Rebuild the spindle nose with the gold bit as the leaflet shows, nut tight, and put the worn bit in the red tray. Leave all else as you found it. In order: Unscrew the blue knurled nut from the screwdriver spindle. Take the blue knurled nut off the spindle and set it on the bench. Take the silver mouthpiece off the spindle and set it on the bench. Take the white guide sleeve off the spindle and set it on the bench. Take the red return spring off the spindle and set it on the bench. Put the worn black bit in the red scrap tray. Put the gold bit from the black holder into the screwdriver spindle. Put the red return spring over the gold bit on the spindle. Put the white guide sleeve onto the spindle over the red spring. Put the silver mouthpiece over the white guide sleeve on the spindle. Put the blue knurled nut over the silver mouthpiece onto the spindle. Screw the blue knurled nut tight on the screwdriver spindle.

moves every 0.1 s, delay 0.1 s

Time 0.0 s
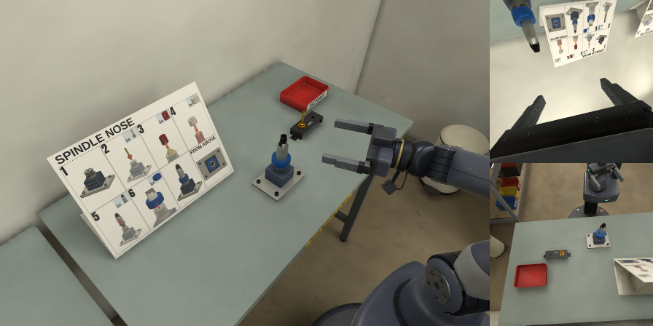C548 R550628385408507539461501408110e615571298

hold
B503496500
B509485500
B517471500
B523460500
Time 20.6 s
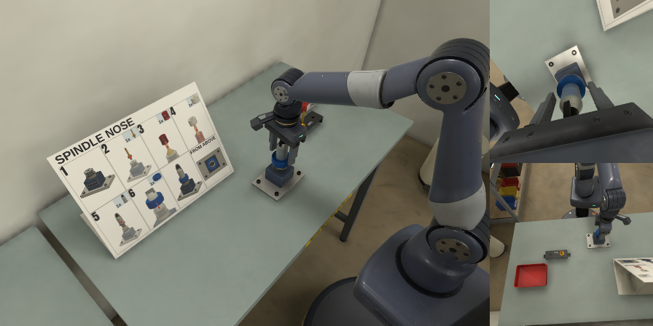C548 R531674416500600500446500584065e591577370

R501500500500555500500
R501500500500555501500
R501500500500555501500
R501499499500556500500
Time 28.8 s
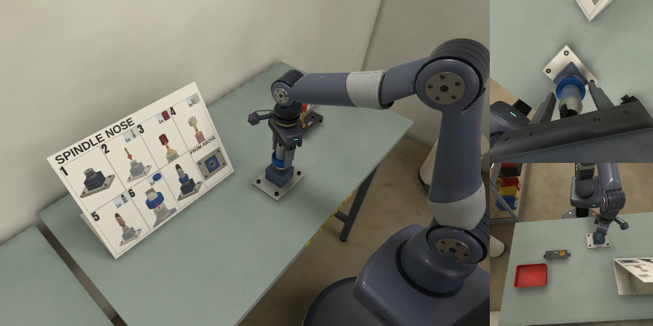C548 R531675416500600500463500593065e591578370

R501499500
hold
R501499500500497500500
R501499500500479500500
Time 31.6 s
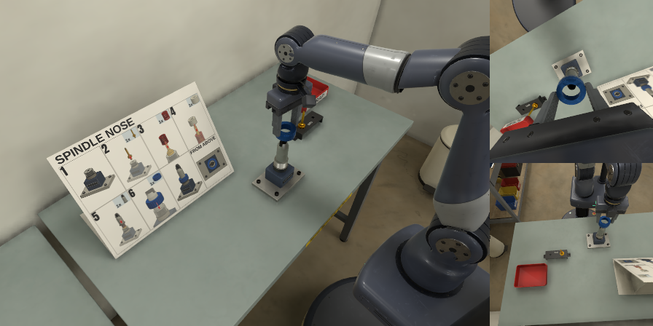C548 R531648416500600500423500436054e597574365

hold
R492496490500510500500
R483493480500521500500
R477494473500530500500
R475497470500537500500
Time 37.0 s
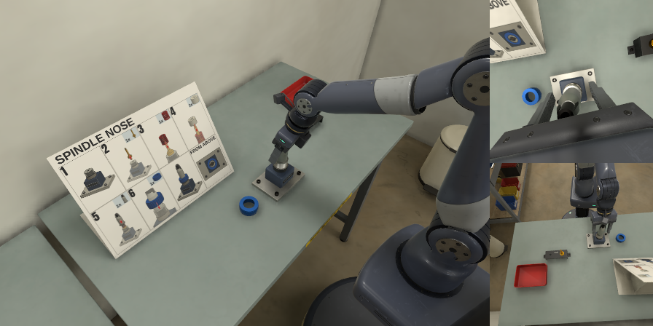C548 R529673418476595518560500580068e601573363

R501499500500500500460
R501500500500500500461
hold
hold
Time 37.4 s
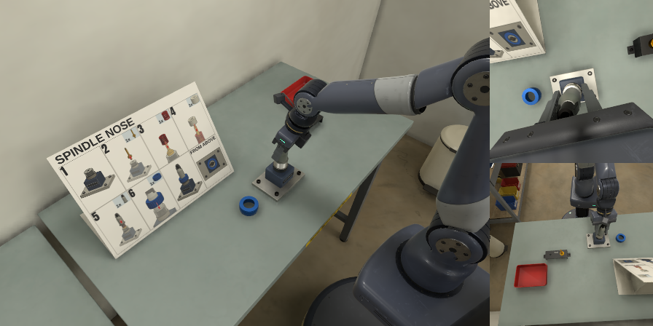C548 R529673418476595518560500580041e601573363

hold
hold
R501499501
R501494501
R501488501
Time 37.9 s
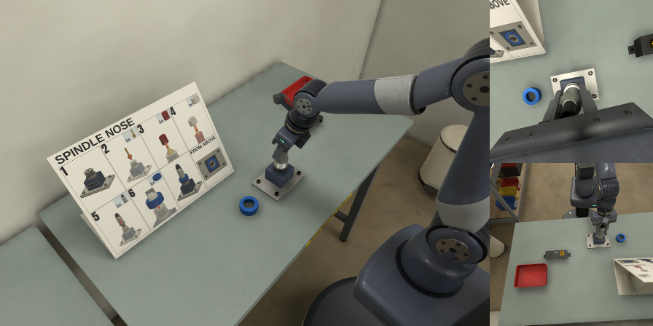C548 R529673417476595518560500580032e601573363

R501479501
R501473501
R501470500
R501470500
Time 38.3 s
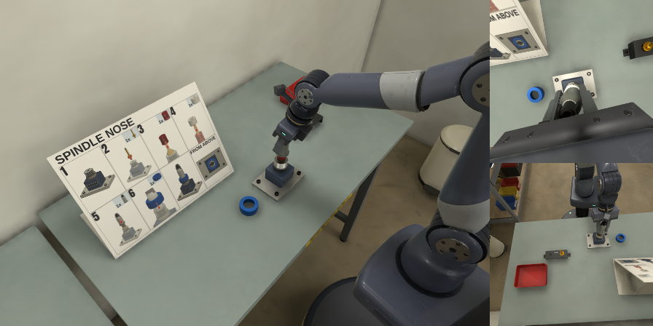C548 R529665418476595518560500580032e603572361

R501476500
R501482500
R501490499
hold
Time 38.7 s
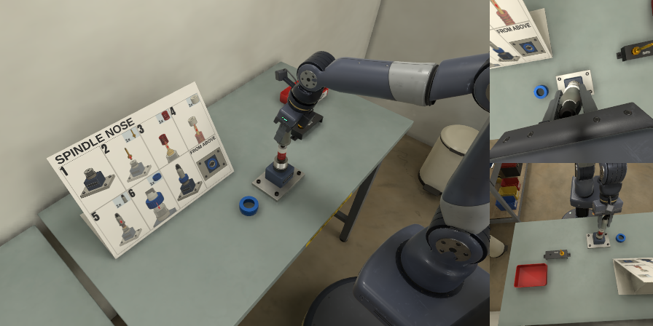C548 R529655418476595518560500580032e606571358

hold
hold
hold
R512499509500502501500
R525499518500503501500
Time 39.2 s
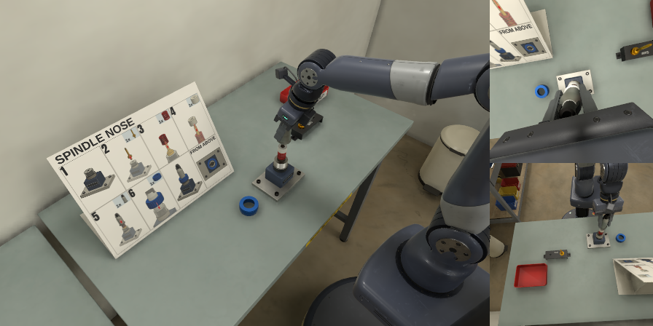C548 R529654417476595518560500580032e607571358

R535499525500505500500
R540501529500507500500
R539511529500508500500
R535521527501508499500
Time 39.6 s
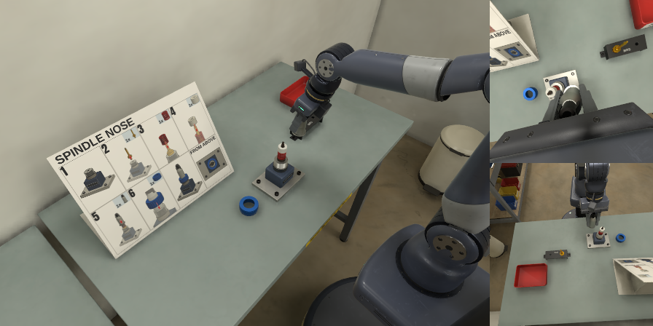C548 R543654427477595520566501575032e611570358

R528533521501508499500
R521543515500508500500
R514549509500508500500
R510551506500508500500
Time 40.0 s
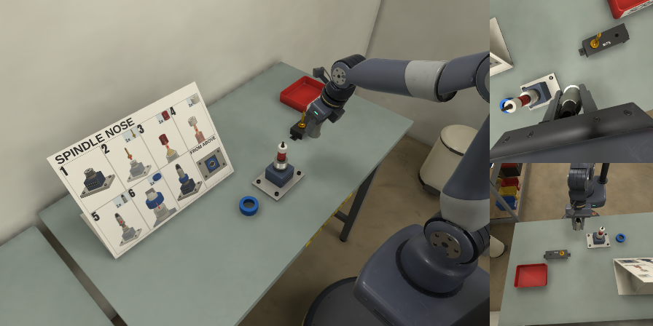C548 R555668437479595522574501567032e610571363

R506548503501507500500
R504544502501506500500
R501533501
R500522500500501500500
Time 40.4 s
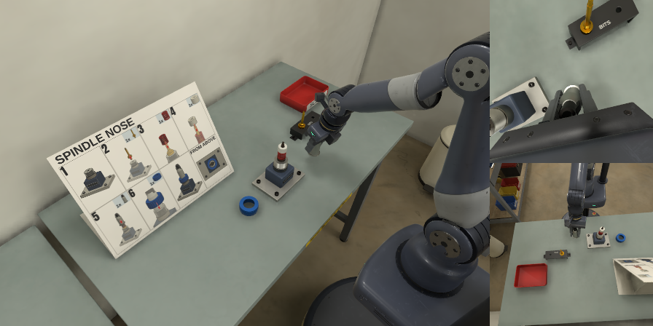C548 R558689439482595525581500558032e603575374

R501513499
R501508499
R500503499
hold
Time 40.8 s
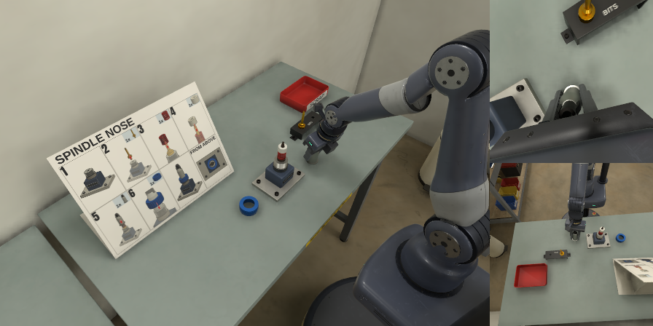C548 R558697439482595525582500558032e600577378

hold
R500502499500501500515
hold
hold
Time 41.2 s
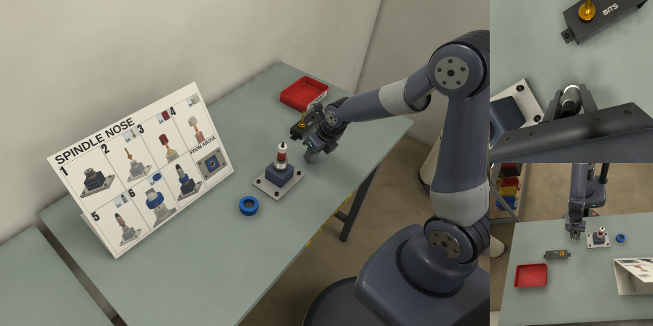C548 R558697439483595525582500557037e600577378

R501499500
R502491498
R504479495
R506466491
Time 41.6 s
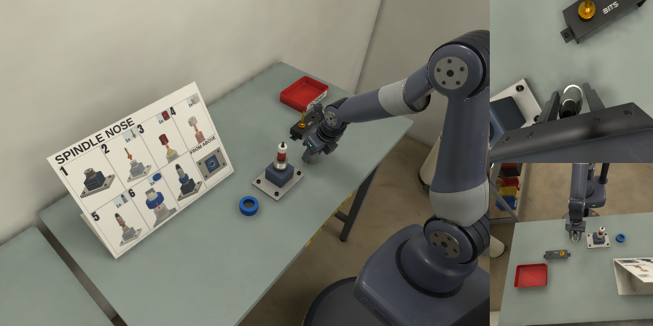C548 R558696439483595525582500557047e600577377

R508457489
R505453486500498500500
R498454483499496500500
R487459480499493500500
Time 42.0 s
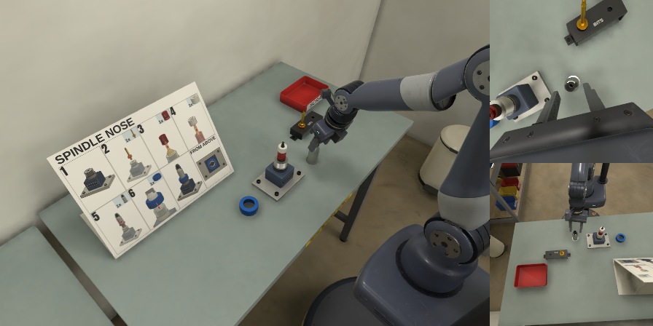C548 R560679434482595525582500558047e609571364

R475465476500490500500
R467471475500488500500
R464475475499488500500
R461479476499488500500
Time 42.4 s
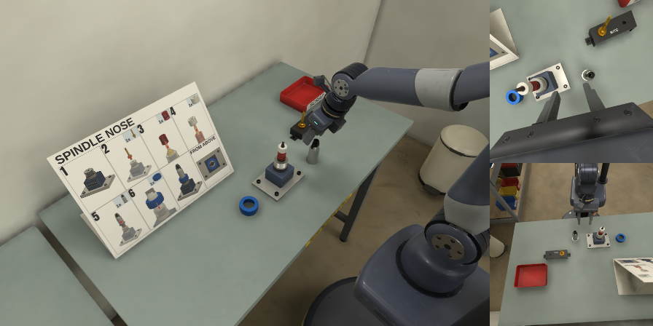C548 R551663424479595523573500569047e614570355

R458486478500489500500
R465500485500492500500
R479517496
R491524504
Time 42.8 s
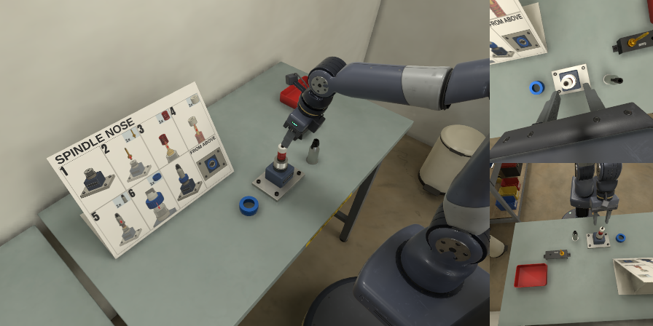C548 R534658415477595519561499579047e610570356

R496520504
R498512502500499501500
hold
hold
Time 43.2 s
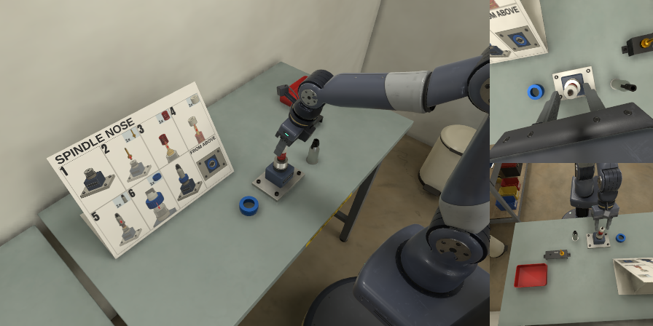C548 R531666416476595518560500580047e605571360

hold
R501499500500500500465
hold
hold
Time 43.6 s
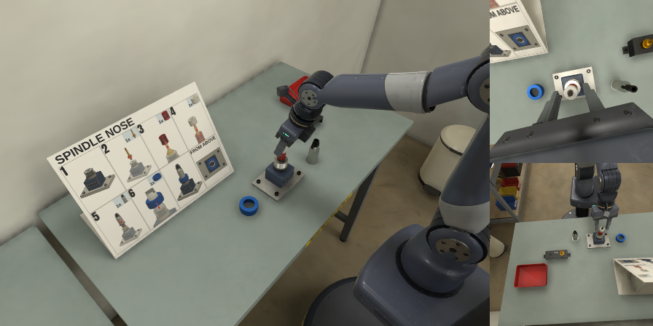C548 R531666416476595518560500580041e605571360

R501500500
hold
hold
R501495500
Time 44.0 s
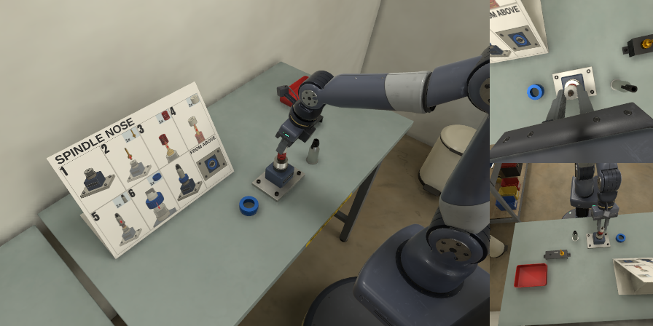C548 R531666416476595519560500580024e605571360

R501486500
R500479500
R501475500
R501480499
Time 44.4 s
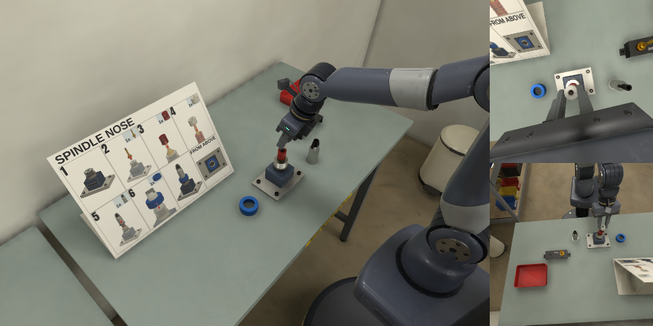C548 R531660416476595519560500580024e606571358

R501490499
hold
hold
hold
hold
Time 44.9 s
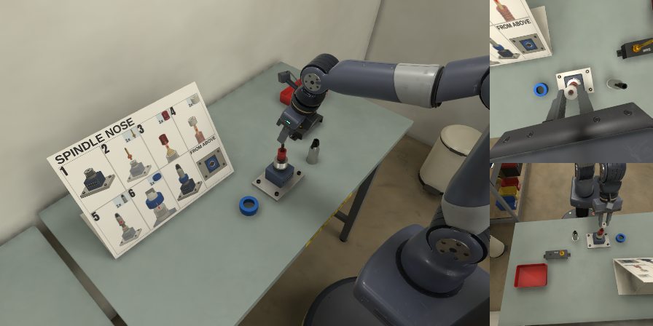C548 R531656416476595519560500580024e608570357

R512500491
R523501480
R530507473
R531517472
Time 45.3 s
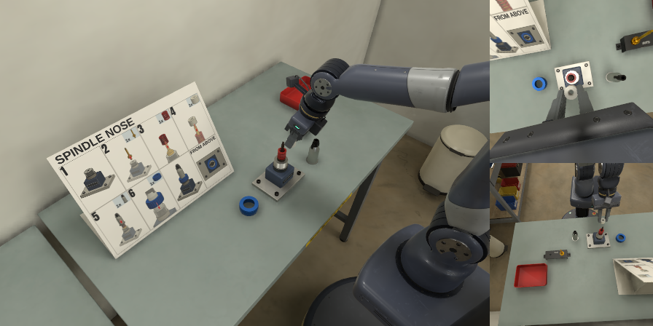C548 R537656410476595519560500580024e613570353

R525532478499499500500
R517544486
R509550492
R506552495500499500500
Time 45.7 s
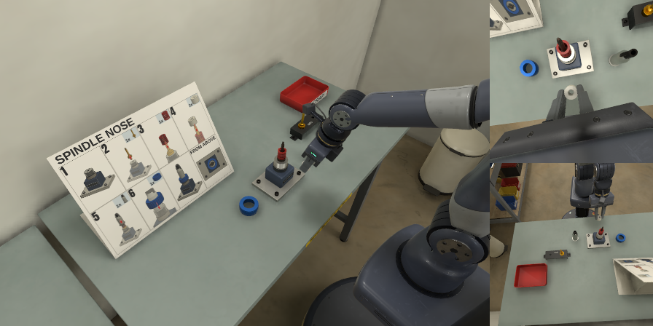C548 R546672402475595518559500580024e618569349

R503550497
R502547498
R501535499
R500522500
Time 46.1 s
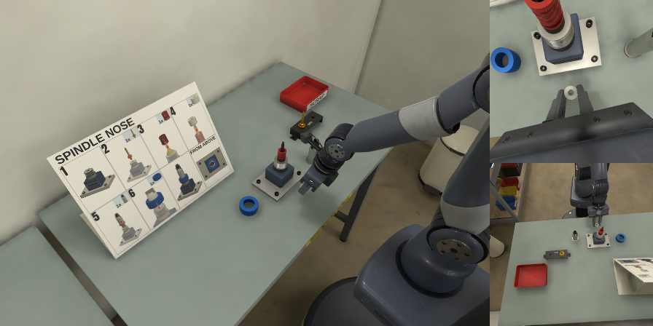C548 R547693400475595518559500581024e606571358

R501513500
R501509500
hold
hold
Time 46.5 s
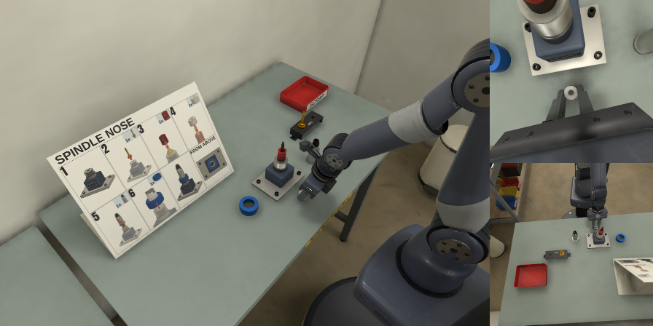C548 R547699400475595518559500581024e600573362

R501501500500500500516
hold
hold
hold
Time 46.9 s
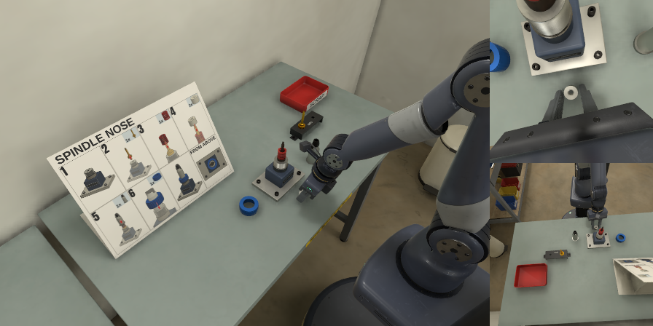C548 R547699400475595518559500581037e600573362

R501497500
R503485499
R504471498
R500459503
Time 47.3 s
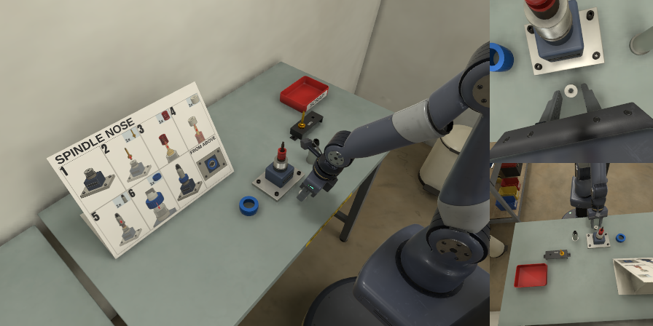C548 R548695400475595518559500581040e603572360

R492452509
R487451513500501500500
R485452516
R483453517500501500500
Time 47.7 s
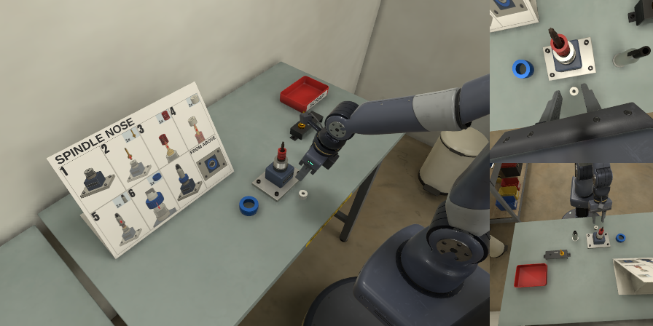C548 R544674404475595518559500581040e613569353

R481457518
R479476518500501500500
R480499518
R484518514
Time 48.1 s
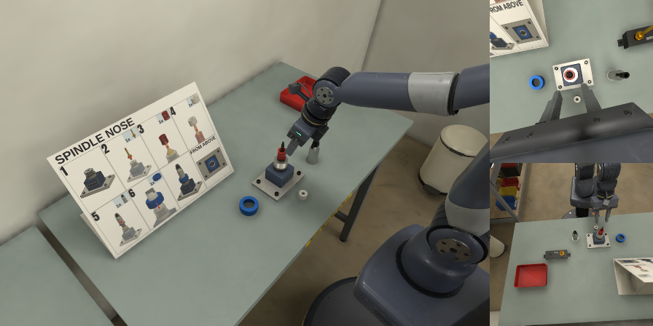C548 R536661412476595518560500580040e613570354

R489528509500500500500
R494525505
R497517503
R500507502
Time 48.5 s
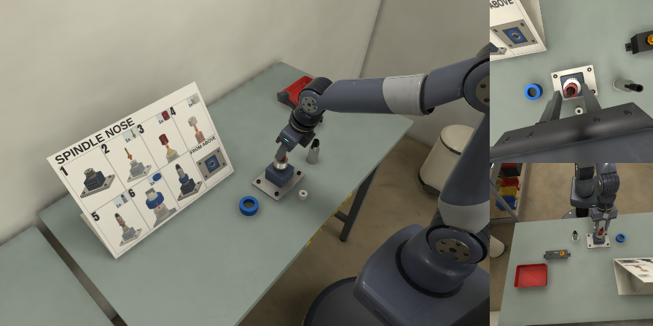C548 R531671415476595518560500580040e604572360

hold
hold
hold
R500500499500500500471
hold
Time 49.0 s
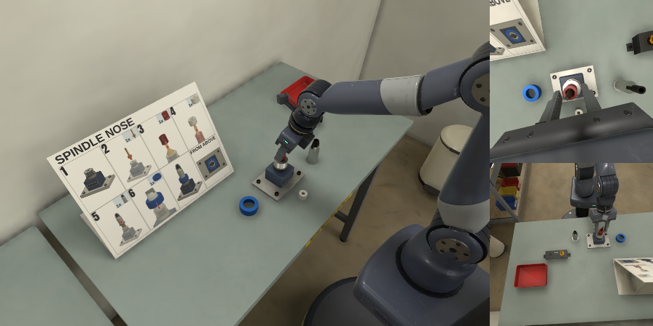C548 R531672416476595518560500580040e603572361

R501500500
hold
hold
hold
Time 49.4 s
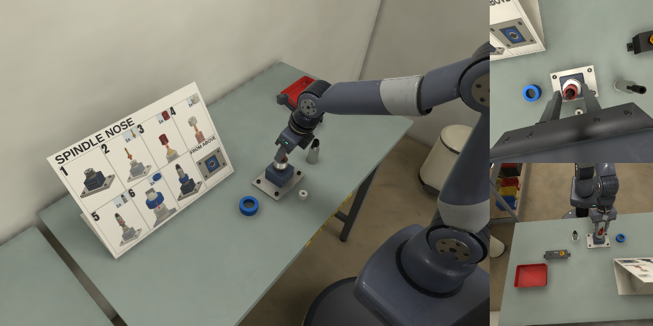C548 R531672416476595518560500580040e603572361

hold
hold
hold
hold
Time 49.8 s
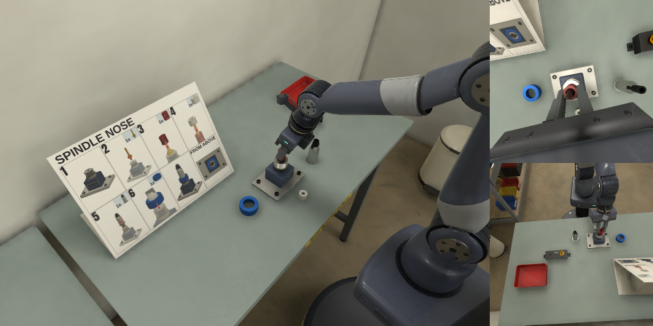C548 R531672416476595518560500580023e603572361

R501495500
R501488500
R501478500
R501470501
R501468501
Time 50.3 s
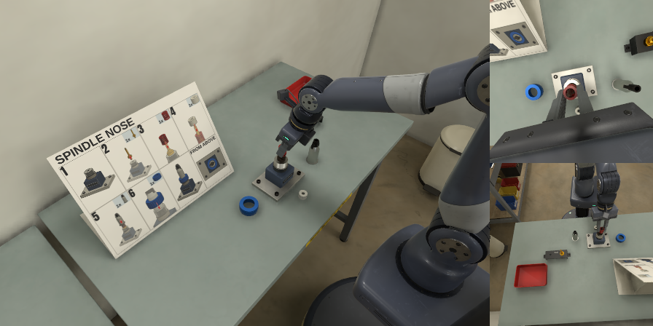C548 R531668416476595518560500580023e605571360

R500472500
R500482500
R501492500
hold
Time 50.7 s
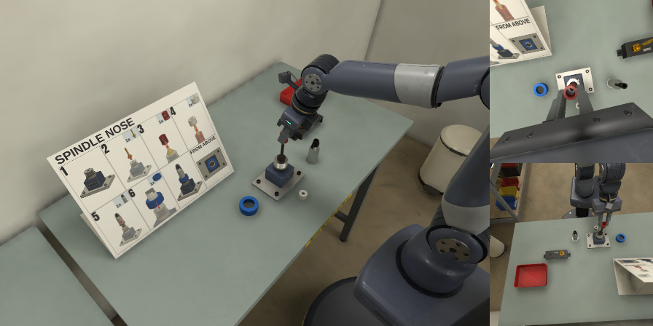C548 R531655416476595518560500580023e608570357

hold
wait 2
R499501515500501500500
R498502530500502500500
R498504542500503500500
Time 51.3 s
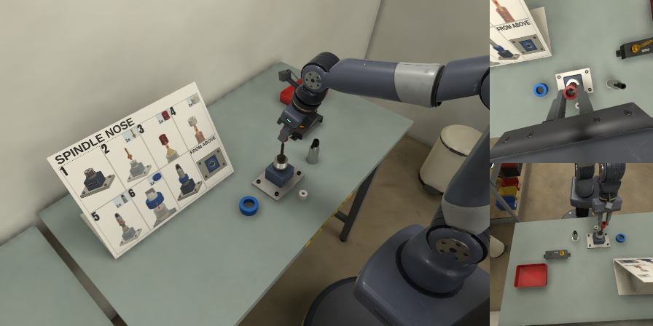C548 R531655418476595519561500579023e607571358

R498506547500504500500
R498513549500505500500
R498520546501506500500
R498531538501506501500
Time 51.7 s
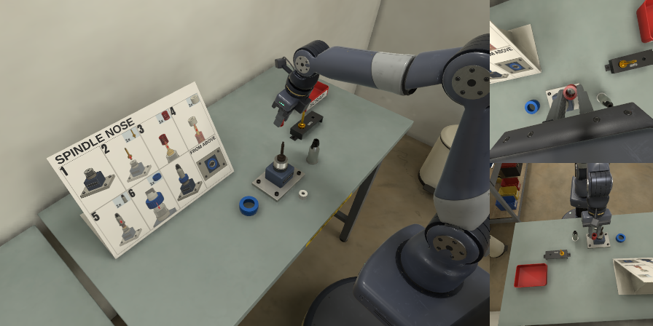C548 R530659437477596519565500576023e599575370

R499540529501506501500
R500546519501505500500
R500548512501505500500
R501548507500505500500
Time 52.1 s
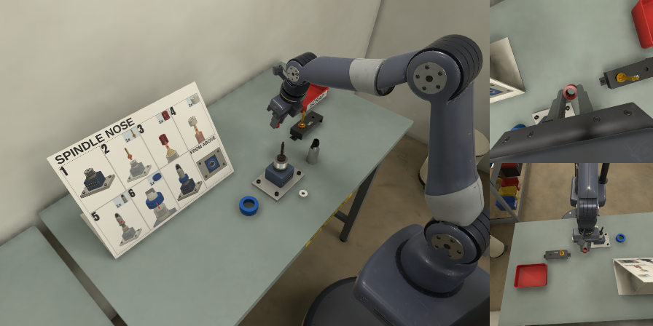C548 R529675451479595521571500570023e591582381

R502544503500504500500
R501533501
R501522500
R501513500
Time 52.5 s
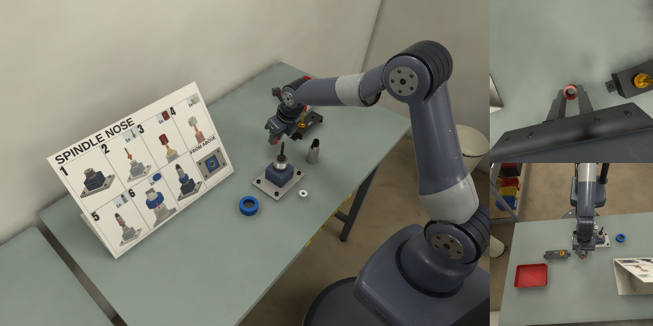C548 R529694453480595523575500566023e585588389

R501508499
hold
R501501499
hold
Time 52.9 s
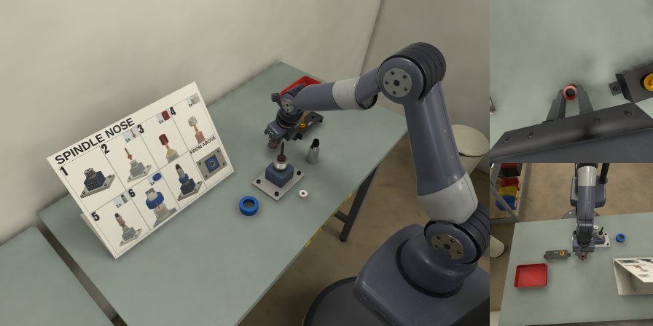C548 R529698453480595523575500566023e584589390

hold
R501501499500500500517
hold
hold
hold
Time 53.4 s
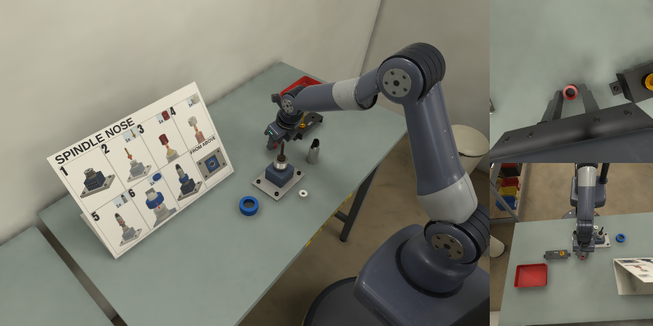C548 R529699453480595523575500566040e584589390

R502491498
R505476495
R509461490500499500500
R511451486500497500500
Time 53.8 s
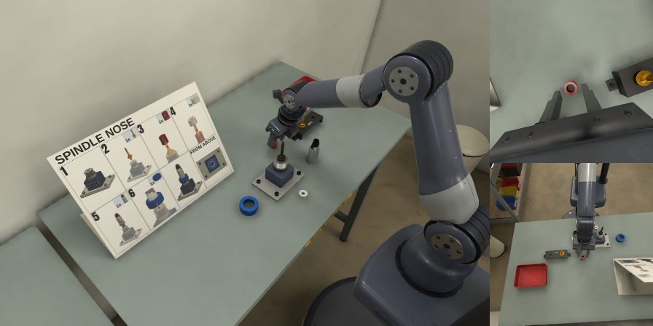C548 R530692452480595523575500566040e586587388

R511448482500495500500
R511448478500494500500
R509451473500494500500
R507455467500494500500
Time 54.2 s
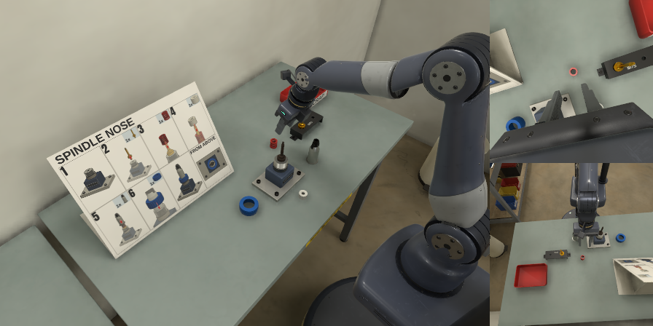C548 R534670443478595522570500571040e596577376

R505464459499494500500
R502474452499494500500
R498488451500495500500
R494504455500495500500
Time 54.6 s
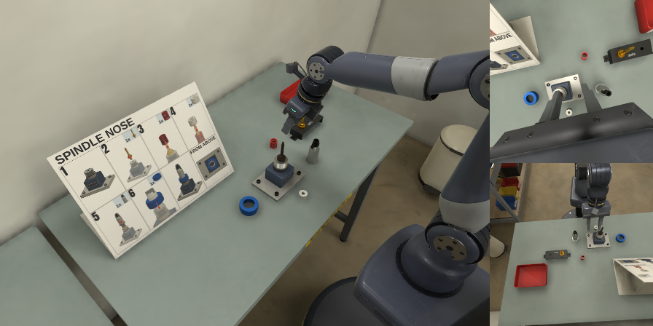C548 R536656425476595520563500577040e607571361

R491520470
R490532490
R491533503
R494525505
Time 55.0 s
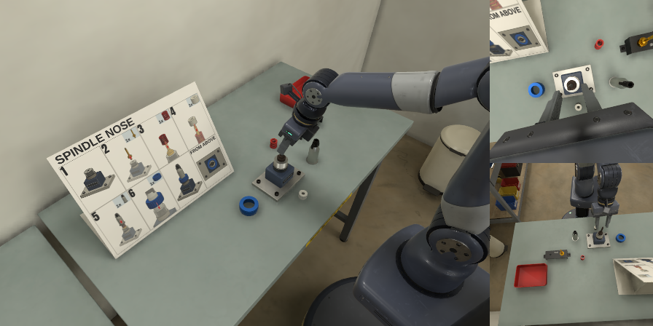C548 R532666415476595519561500579040e607571358

R497513503
R500504501
hold
hold
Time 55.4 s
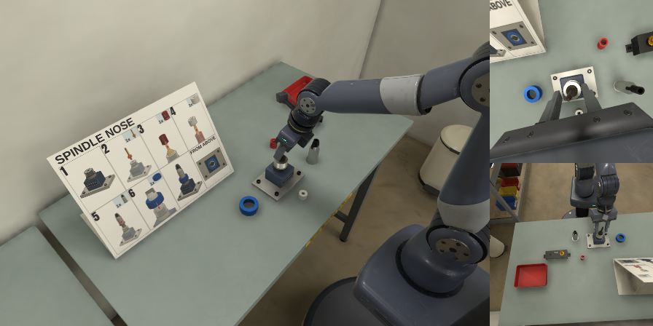C548 R530671416476595519561500579040e603572361

R501500500500500500460
hold
hold
hold
hold
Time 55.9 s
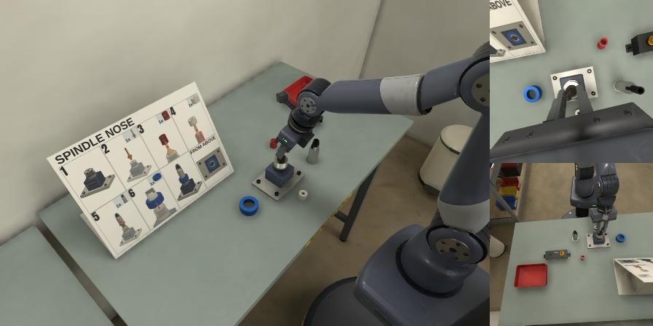C548 R530671416476595519561500579018e603572361

hold
hold
hold
R501496501
R501491500
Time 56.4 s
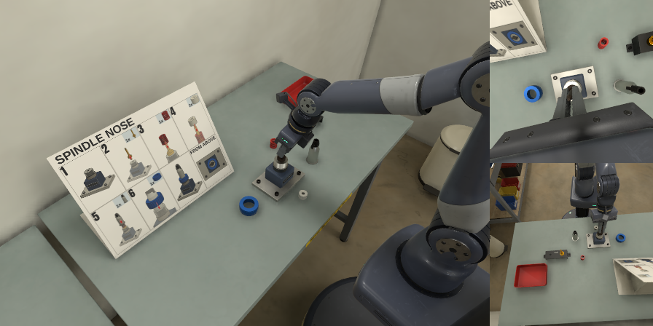C548 R530671416475595518561500579007e603572361

R501483500
R501476500
R501476500
R501480500
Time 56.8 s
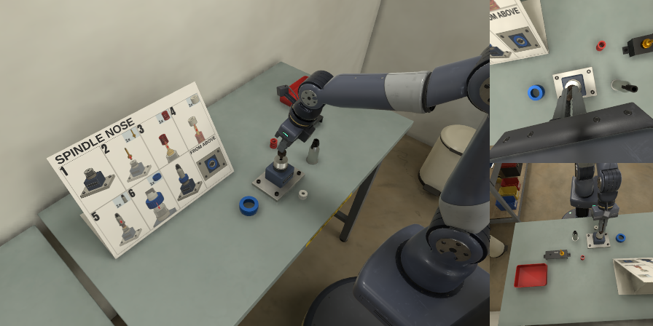C548 R530664416476595519561500579007e605571359

R501486500
hold
hold
hold
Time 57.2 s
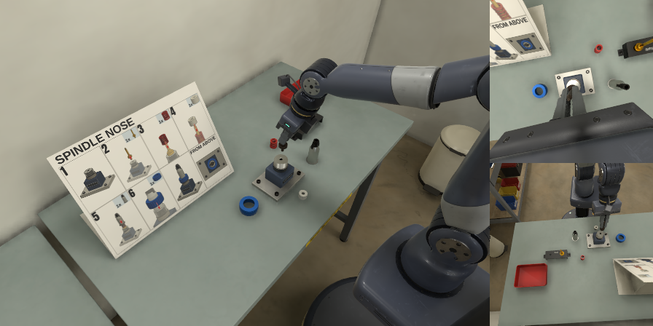C548 R530658416476595519561500579007e607571358

hold
R505500513500501500500
R511501528500503501500
R515502540501505501500
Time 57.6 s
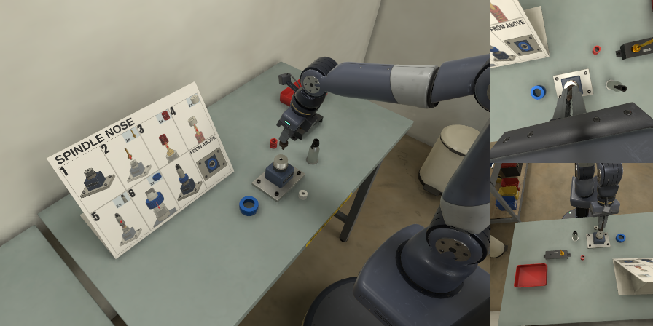C548 R531659418476595519561500579007e607571359

R518502546502507502500
R519502548502508502500
R519502550503509502500
R518502548503510502500
